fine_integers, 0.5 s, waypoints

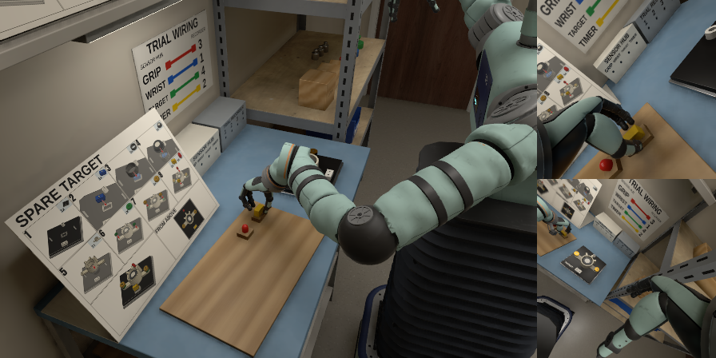R 266 -182 434, -34 7 -94, 92 -19 -34, 81, tips 13 -10 103, 18 89 104, 3 90 105. L 543 181 39, 0 0 -100, -99 15 0, 26, tips 13 -20 105, 20 -58 106, 5 -59 105. Base. Camera 274 894 712, 26 -75 -61, -95 -32 0
26650,-18243,43376,-22130,-17981,3182,8060,1263,-1035,10330,1783,8907,10425,341,8956,10524,54333,18132,3852,20455,-23805,-35,2570,1259,-2020,10471,2016,-5803,10574,520,-5898,10540,0,0,0

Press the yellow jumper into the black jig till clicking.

26650,-18225,43377,-22131,-17981,3187,8060,1259,-1023,10334,1785,8896,10429,338,8944,10527,54343,18143,3851,20457,-23802,-34,0,1267,-3024,10475,2018,-4539,10580,519,-4869,10554,-1,0,1
